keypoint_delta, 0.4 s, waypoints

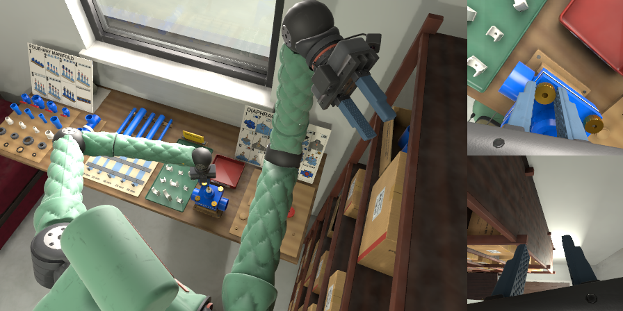R 215 391 314, 41 13 -90, 19 -98 -5, 40. L -124 1364 738, 0 100 0, 100 0 8, 24. Base. Camera 1482, 1 84 55, 100 -1 0

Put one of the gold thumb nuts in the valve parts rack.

R500500500 L501501500474499524525499472 B500500500
